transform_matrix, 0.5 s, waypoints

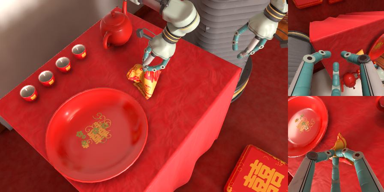R 486 -423 107, 5 -54 -84, -71 57 -41, 2, tips 0 -11 143, 8 2 141, -7 3 141. L 499 -90 143, 7 -42 -90, 88 -40 25, 30, tips 0 23 147, 20 -12 146, -20 -12 147. Camera 1092 -439 831, -55 -1 -83, 10 99 -7
right matrix: -0.703 -0.710 0.051 0.486 -0.616 0.570 -0.544 -0.423 0.357 -0.414 -0.837 0.107; gripper: 0.002; thumb: 0.000 -0.011 0.143; index: 0.008 0.002 0.141; middle: -0.007 0.003 0.141
left matrix: 0.465 0.883 0.067 0.499 0.814 -0.397 -0.424 -0.090 -0.348 0.252 -0.903 0.143; gripper: 0.030; thumb: 0.000 0.023 0.147; index: 0.020 -0.012 0.146; middle: -0.020 -0.012 0.147

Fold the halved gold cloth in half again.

right matrix: -0.695 -0.716 0.069 0.507 -0.626 0.555 -0.548 -0.427 0.354 -0.424 -0.834 0.101; gripper: 0.019; thumb: 0.000 0.011 0.128; index: -0.018 -0.010 0.120; middle: 0.018 -0.010 0.121
left thumb: 0.000 0.023 0.146
